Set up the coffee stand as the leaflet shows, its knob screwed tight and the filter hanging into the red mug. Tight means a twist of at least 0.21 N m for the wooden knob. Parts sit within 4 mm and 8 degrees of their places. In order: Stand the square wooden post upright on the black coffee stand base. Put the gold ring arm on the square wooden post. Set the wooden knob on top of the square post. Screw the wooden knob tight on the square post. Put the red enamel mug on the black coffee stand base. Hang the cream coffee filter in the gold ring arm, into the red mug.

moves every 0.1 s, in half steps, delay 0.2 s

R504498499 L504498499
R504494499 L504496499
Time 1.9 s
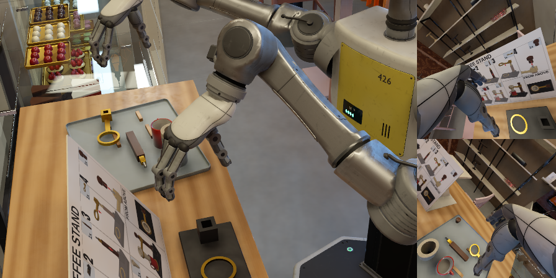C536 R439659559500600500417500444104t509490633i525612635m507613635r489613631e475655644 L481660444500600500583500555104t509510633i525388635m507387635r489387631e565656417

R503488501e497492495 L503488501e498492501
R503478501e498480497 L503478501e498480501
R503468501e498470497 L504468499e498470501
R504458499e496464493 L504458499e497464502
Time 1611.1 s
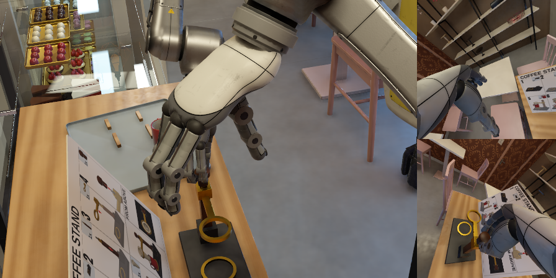C536 R483680471500600500473500404022t515531634i525569635m506569635r489544568e485583568 L491603375500600500583500556104t509510633i525388635m507387635r489387631e575600347

Rt500499500m500501500
Rt500499500i500502500m500501500
Rt500499500m500502500
Rt499497500i500504500m500504500
hold
Ri500503500m500503500
Ri500502500m500502500r500500501
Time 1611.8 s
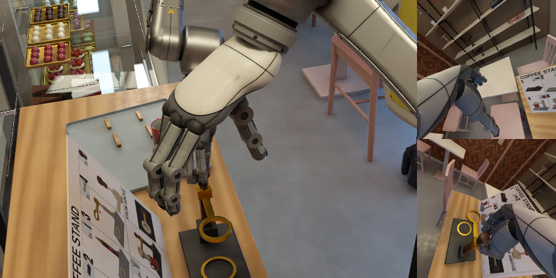C536 R483680471500600500473500404030t515527634i526573635m507574635r489544570e485583568 L491603374500600500583500556104t509510633i525388635m507387635r489387631e575600347

Rt500499500
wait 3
Rt500503500i500499500m500497500
Rt501504500i500497500m500496500
Rm500496500
Rt501503500i500497500m500496500
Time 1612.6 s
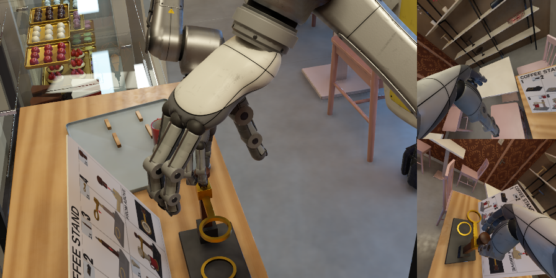C536 R483680471500600500473500404033t515526634i526575635m507575635r489544571e485583568 L491603374500600500583500556104t509510633i525388635m507387635r489387631e575600347

Rt500503500i500497500m500496500
Rt500498500
Ri500497501m500501500
Rt500505499i499500500m500498499
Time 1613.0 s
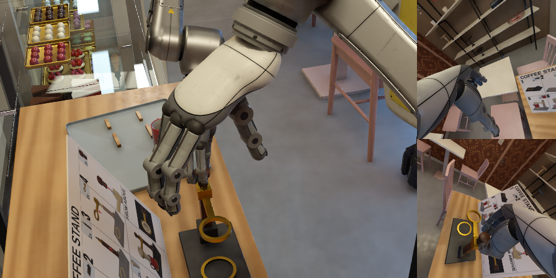C536 R483680471500600500473500404026t515528634i526571635m507570635r489544571e485583568 L491603375500600500583500556104t509510633i525388635m507387635r489387631e575600347

Rt501515497i499496499m500494498r500500498
Rt502522494i499493497m499490496r500500497
Rt501516496i499494498m499492497r500500497
Rt501515496i499494498m500491497r500500497
Rt501515496r500500497
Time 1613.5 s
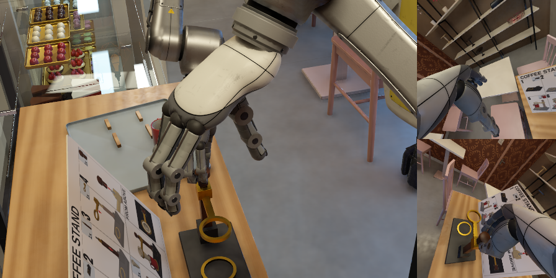C536 R483680471500600500473500404023t515531634i525570635m507570635r489544569e485583568 L491603375500600500583500556104t509510633i525388635m507387635r489387631e575600347

Rt501515496r500500497
Rt501515496r500500497
Rt500508498i500497499m500496498r500500499
Rt500501500i499500500m499500500r500500502
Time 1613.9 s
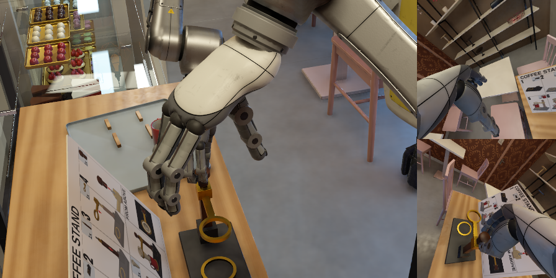C536 R483680471500600500473500404022t515531634i525569634m507569635r489544565e485583568 L491603374500600500583500556104t509510633i525388635m507387635r489387631e575600347

Rt500499500i500501500m500501500
Ri500501500
Rt500499500i500501500m500501500
Ri500502500m500501500
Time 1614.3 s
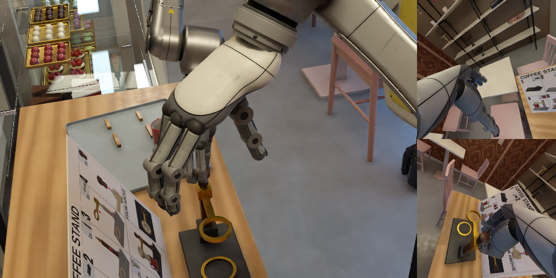C536 R483680471500600500473500404026t515529634i525571635m507571635r489544566e485583568 L491603374500600500583500556104t509510633i525388635m507387635r489387631e575600347

Rt499497500i500504500m500504500
Rt499496500i500502500
Rt500497500
Ri500501500m500502500r500500502
Ri500502501m500502500r500500503
Rr500500504
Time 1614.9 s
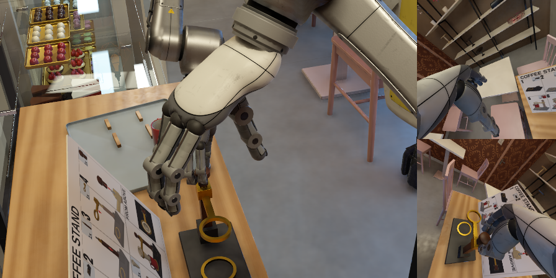C536 R483680471500600500473500404033t514525634i525574635m507575635r489544567e485583568 L491603374500600500583500556104t509510633i525388635m507387635r489387631e575600347

hold
Ri500501500
Rt501503500i500496500m500497500r500500501
Rt501505500i500494500m500495500
hold
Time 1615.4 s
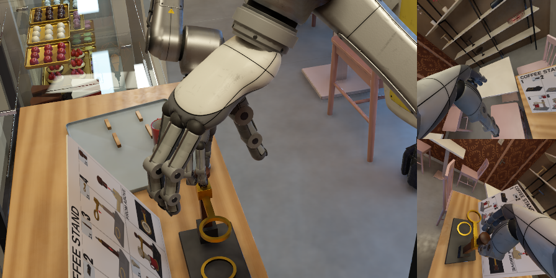C536 R483680471500600500473500404035t514525634i525576636m507576635r489544571e485583568 L491603375500600500583500556104t509510633i525388635m507387635r489387631e575600347

Rt501504500i500496500m500495500
Rt500501500i500499500m500499500
Rt501509497i500495498m500496498r500500498
Rt502518495i499491497m500493497r500500497
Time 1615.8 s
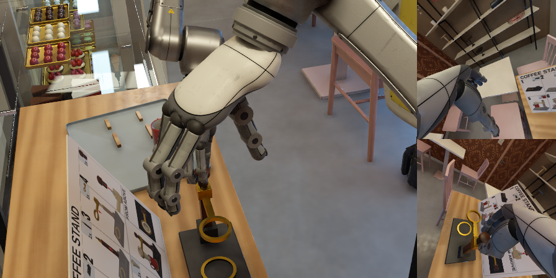C536 R483680471500600500473500404025t515529634i525570636m507571635r489544571e485583568 L491603375500600500583500556104t509510633i525388635m507387635r489387631e575600347

Rt502522493i499489496m499491496r500500497
Rt502521494r500500497
Rt502522493i498488497m499490497r500500497
Rt502522493r500500497
Rt502521493m500491497r500500497
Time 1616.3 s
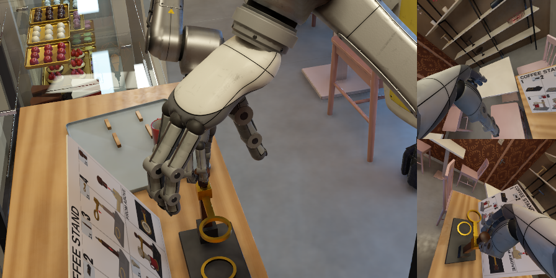C536 R483680471500600500473500404021t515532634i526569635m506569634r489544567e485583568 L491603375500600500583500556104t509510633i525388635m507387635r489387631e575600347

Rt501520494i498489497m500492497r500501497
Rt501510497i499495498m500496498r500500499
Rt500501500i501500500m499500500r500500502
Rt500499500i500501500m500501500
Ri500501500
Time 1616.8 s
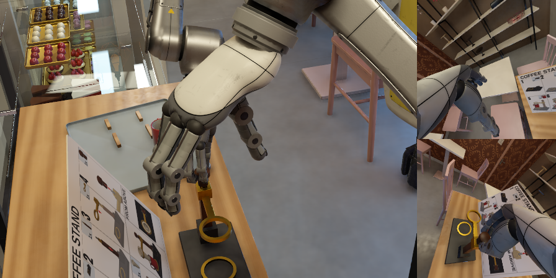C536 R483680471500600500473500404022t515531634i526569635m506569635r489544564e485583568 L491603374500600500583500556104t509510633i525388635m507387635r489387631e575600347

Rm500501500
Rt500500499i500501500m500501500
Rt499496500i500505500m500505500
Rt499494500i500506500m501506500r500499503
Rt499495500r500499504
Rt500499500r500500504
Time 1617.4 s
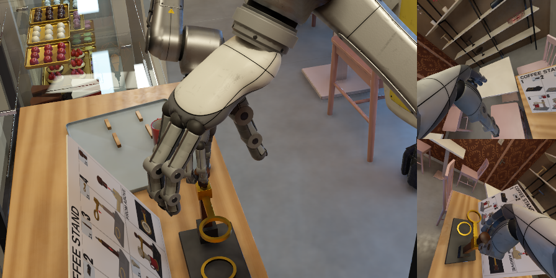C536 R483680471500600500473500404030t515527634i526573635m506573635r489544566e485583568 L491603374500600500583500556104t509510633i525388635m507387635r489387631e575600347

hold
Rr500500502
hold
hold
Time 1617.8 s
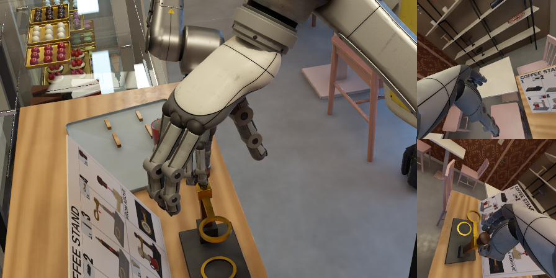C536 R483680471500600500473500404036t514525634i526576635m507577635r489543571e485583568 L491603375500600500583500556104t509510633i525388635m507387635r489387631e575600347

Rt500503500i500496500m500497500
Rt501504500i500495500m500496500
Ri500495500m500496500
Rt500503500i500495500m500496500
Rt500503500m500496500
hold
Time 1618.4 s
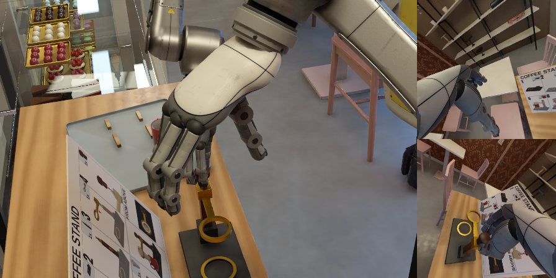C536 R483680471500600500473500404028t515528634i526571635m507573635r489543571e485583568 L491603374500600500583500556104t509510633i525388635m507387635r489387631e575600347

Rt500503499i499497499m500499499
Rt501512497i498493498m500495498r500500497
Rt502521494i498489497m500491497
Rt502522493i498489496m500491496r500500497
Rt502523493i498487496m500490496r500500497
Rt502521493i498488496r500500497
